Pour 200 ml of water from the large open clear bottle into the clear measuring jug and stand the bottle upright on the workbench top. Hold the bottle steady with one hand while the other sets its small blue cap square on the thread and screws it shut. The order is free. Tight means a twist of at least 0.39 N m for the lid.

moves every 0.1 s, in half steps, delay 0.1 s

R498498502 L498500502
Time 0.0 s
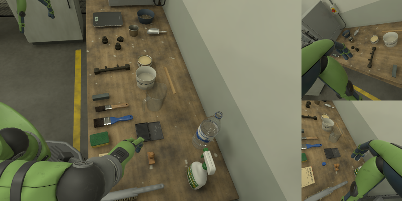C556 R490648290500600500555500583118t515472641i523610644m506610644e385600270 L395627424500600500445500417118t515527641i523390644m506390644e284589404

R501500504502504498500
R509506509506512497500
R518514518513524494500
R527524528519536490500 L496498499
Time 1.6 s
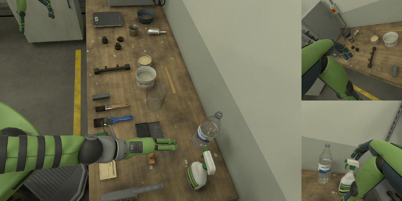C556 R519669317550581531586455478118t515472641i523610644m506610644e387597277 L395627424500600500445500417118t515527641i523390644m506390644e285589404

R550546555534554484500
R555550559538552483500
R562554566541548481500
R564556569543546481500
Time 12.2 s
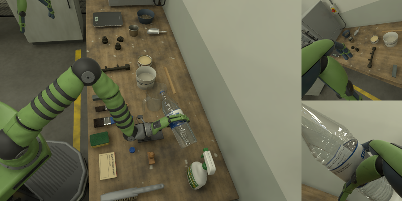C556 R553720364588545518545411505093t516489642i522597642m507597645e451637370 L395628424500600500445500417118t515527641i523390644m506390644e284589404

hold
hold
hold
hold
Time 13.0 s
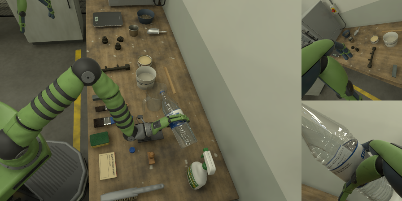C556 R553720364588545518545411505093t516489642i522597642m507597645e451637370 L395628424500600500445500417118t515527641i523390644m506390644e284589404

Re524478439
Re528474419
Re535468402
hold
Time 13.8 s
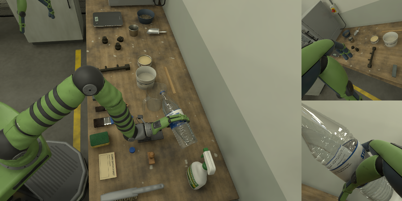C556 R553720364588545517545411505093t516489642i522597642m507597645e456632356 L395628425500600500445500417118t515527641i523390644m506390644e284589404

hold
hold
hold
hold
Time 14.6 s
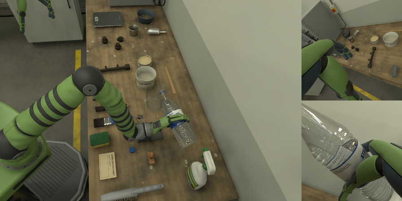C556 R554720364587545518545411505093t516489642i522597642m507597645e456632355 L395628424500600500445500417118t515527641i523390644m506390644e284589404

hold
hold
hold
hold
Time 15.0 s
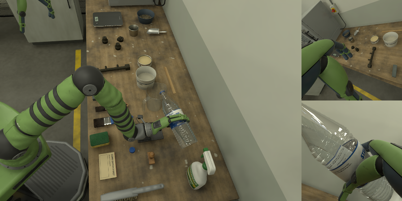C556 R554720364587545518545411505093t516489642i522597642m507597645e456632355 L395628424500600500445500417118t515527641i523390644m506390644e284589404

hold
hold
hold
R494488499496500499500
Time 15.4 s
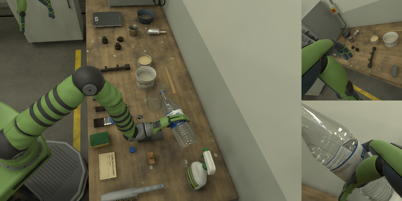C556 R554720364587545518545411505093t516489642i522597642m507597645e456632355 L395628424500600500445500417118t515527641i523390644m506390644e284589404

R494486499492500497500
R492484503491500495500
R491484505491500495500
R491486509492500497500
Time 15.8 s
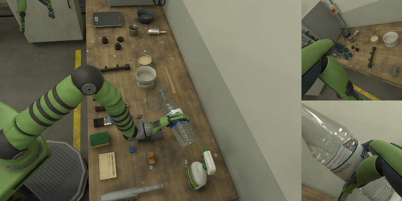C556 R553718364588544516543410509093t516489642i522597642m507597645e456631356 L395628424500600500445500417118t515527641i523390644m506390644e284589404

R491486507492500497500
R491488507492500497500
R491486505492500497500
R491486505492500497500
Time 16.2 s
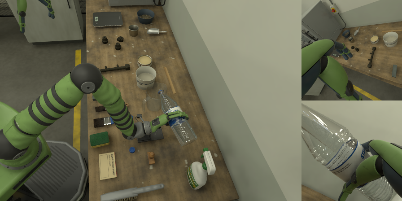C556 R552717366589543514541410513093t516489642i523597642m507597645e454631357 L395628424500600500445500417118t515527641i523390644m506390644e284589404

R494484501492500497500
R494484499494500497500
R496484499494500497500
R496486499
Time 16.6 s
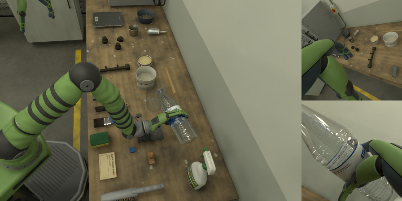C556 R552716366590542512540410516093t516489642i523597642m507597645e454630358 L395628424500600500445500417118t515527641i523390644m506390644e284589404

R496486499496500498500
hold
R496488499498500500500
hold
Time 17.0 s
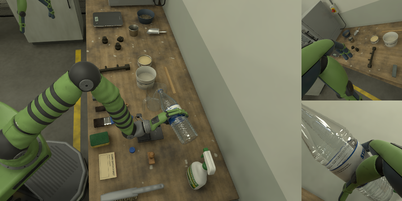C556 R552714366591541511538409518093t516489642i523597642m507597645e453630358 L395628424500600500445500417118t515527641i523390644m506390644e284589404

R496490499
hold
hold
hold
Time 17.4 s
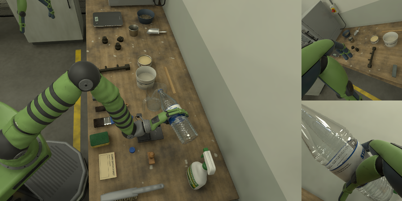C556 R552714366591541511538410519093t516489642i523597642m507597645e453629358 L395628424500600500445500417118t515527641i523390644m506390644e284589404

hold
hold
hold
hold
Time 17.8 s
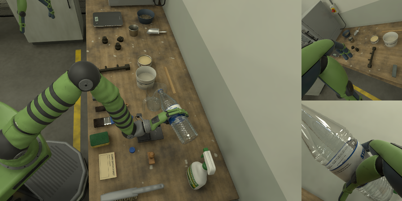C556 R552714366591541511538410519093t516489642i523597642m507597645e453629358 L395628424500600500445500417118t515527641i523390644m506390644e284589404

hold
hold
hold
hold
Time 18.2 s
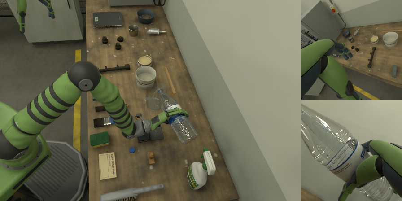C556 R552714366591541511538410519093t516489642i523597642m507597645e453629358 L395628424500600500445500417118t515527641i523390644m506390644e284589404

hold
hold
hold
hold
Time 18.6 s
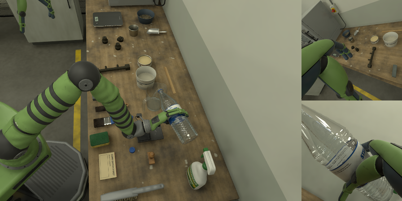C556 R552714366591541511538410519093t516489642i523597642m507597645e453629358 L395628424500600500445500417118t515527641i523390644m506390644e284589404

hold
hold
hold
hold
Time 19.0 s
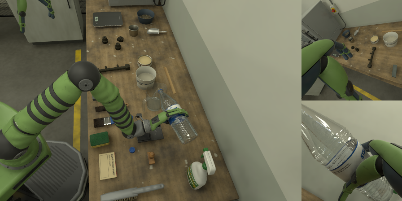C556 R552714366591541511538410519093t516489642i523597642m507597645e453629358 L395628424500600500445500417118t515527641i523390644m506390644e284589404

hold
hold
hold
hold
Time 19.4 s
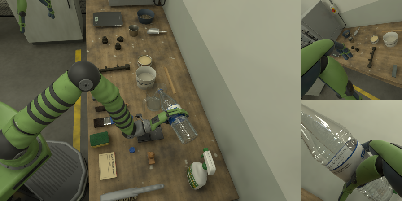C556 R552714366591541511538410519093t516489642i523597642m507597645e453629358 L395628424500600500445500417118t515527641i523390644m506390644e284589404

hold
hold
hold
hold
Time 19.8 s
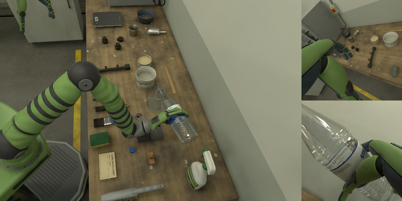C556 R552714366591541511538410519093t516489642i523597642m507597645e453629358 L395628424500600500445500417118t515527641i523390644m506390644e284589404

hold
hold
hold
hold
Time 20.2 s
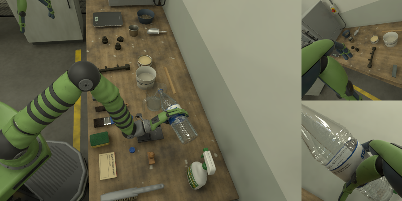C556 R552714366591541511538410519093t516489642i523597642m507597645e453629358 L395628424500600500445500417118t515527641i523390644m506390644e284589404

hold
hold
hold
hold
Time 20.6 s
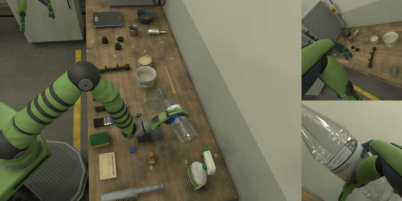C556 R552714366591541511538410519093t516489642i523597642m507597645e453629358 L395628424500600500445500417118t515527641i523390644m506390644e284589404

hold
hold
hold
hold
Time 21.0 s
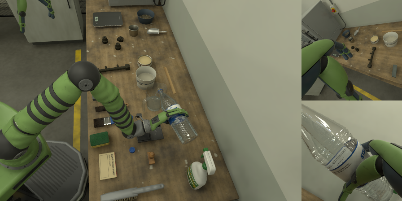C556 R552714366591541511539410519093t516489642i523597642m507597645e453629358 L395628424500600500445500417118t515527641i523390644m506390644e284589404

hold
hold
hold
hold
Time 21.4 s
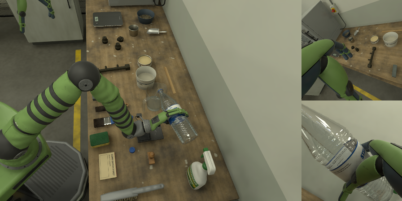C556 R552714366591541511539410519093t516489642i523597642m507597645e453629358 L395628424500600500445500417118t515527641i523390644m506390644e284589404

hold
hold
hold
hold
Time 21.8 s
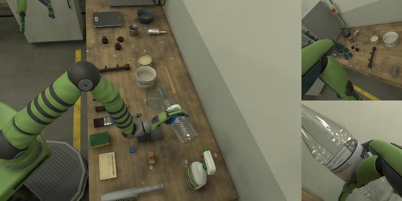C556 R552714366591541511539410519093t516489642i523597642m507597645e453629358 L395628424500600500445500417118t515527641i523390644m506390644e284589404

hold
hold
hold
hold
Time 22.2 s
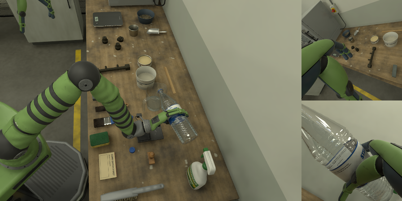C556 R552714366591541511539410519093t516489642i523597642m507597645e453629358 L395628424500600500445500417118t515527641i523390644m506390644e284589404

R496498499502500502500
R494504499506500503500
R494510499509500505500
R494514501511500505500
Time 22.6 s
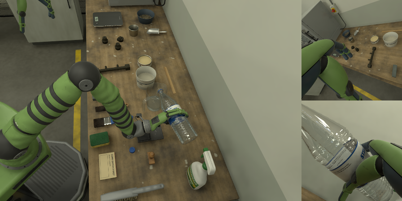C556 R552715366590542512539410517093t516489642i523597642m507597645e453629358 L395628424500600500445500417118t515527641i523390644m506390644e284589404

R496518501511500505500
R496516501513500506500
R496506501515500508500
R494490503521500511500
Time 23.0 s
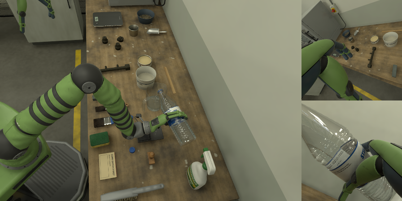C556 R552719367589544515543410510093t516489642i523597642m507597645e455632358 L395628424500600500445500417118t515527641i523390644m506390644e284589404

R489476505527500513500
R483466508532500516500
R474456517536500519500
R463448524536500521500
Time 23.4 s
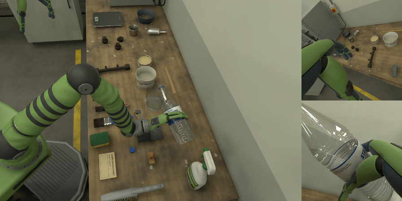C556 R549715369584548525552415491093t516489642i522597642m507597645e453625351 L395628424500600500445500417118t515527641i523390644m506390644e284589404

R454440530533494522500
R448438532529488524500
R441434535525482525500
R435430538523478527500
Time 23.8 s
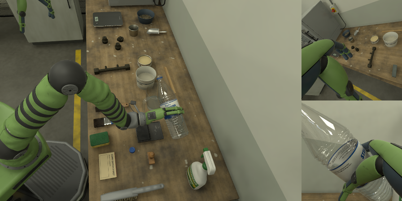C556 R542707375576553538562425479093t516489642i522597642m507597645e447616344 L395628424500600500445500417118t515527641i523390644m506390644e284589404

R426424545521476527500
R419422550519476525500
R415420552517476522500
R413420553517476522500
